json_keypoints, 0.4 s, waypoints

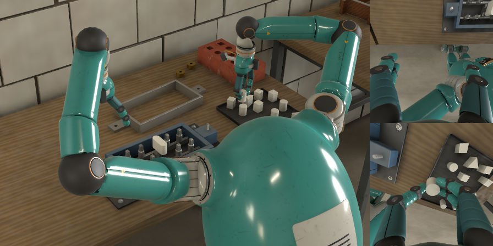R 440 -234 986, 0 0 -100, 52 -85 0, 17, tips 0 -17 145, 12 16 147, -12 18 146. L 243 365 1185, 0 0 -100, 0 -100 0, 126, tips 0 75 145, 12 -74 147, -12 -74 147. Base. Camera -869 859 2059, 68 -45 -58, -54 -84 2
{"right": {"points": [439.3, -234.0, 1105.7, 429.9, -218.6, 985.6, 449.2, -250.0, 985.7], "thumb": [0.0, -17.0, 144.8], "index": [11.5, 16.4, 146.6], "middle": [-11.5, 17.6, 146.3]}, "left": {"points": [243.4, 365.4, 1304.7, 243.5, 292.4, 1184.7, 243.4, 438.5, 1184.7], "thumb": [0.0, 75.1, 145.4], "index": [11.5, -74.1, 146.5], "middle": [-11.5, -74.1, 146.5]}, "base": [0.0, 0.0, 0.000]}

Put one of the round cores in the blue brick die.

{"right": {"points": [440.2, -88.2, 1113.1, 430.6, -82.3, 993.1, 450.1, -94.6, 993.2], "thumb": [0.0, 2.2, 136.2], "index": [11.5, 0.3, 140.0], "middle": [-11.5, 1.6, 140.3]}, "left": {"points": [243.8, 365.6, 1304.5, 243.9, 292.5, 1184.5, 243.9, 438.6, 1184.4]}, "base": [-0.1, -0.1, 0.000]}
